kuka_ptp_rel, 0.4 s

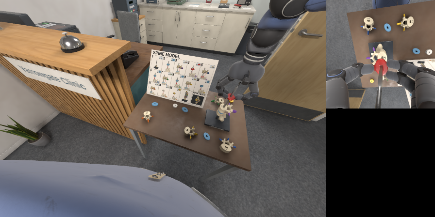R joints 133 28 -118 126 -67 26 97, 597 -104 204, 1 -6 -100, 7 100 -6, 28, tips 0 -27 159, 15 23 160, -15 24 160. Torso joints 524. Base. Camera 124 29 575, 57 27 -78, 43 -90 0

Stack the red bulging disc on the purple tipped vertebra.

PTP_REL {A1 -0.35, A2 -0.03, A3 -0.05, A4 0.06, A5 0.07, A6 -0.40, A7 0.10}
GRIP(13.7)
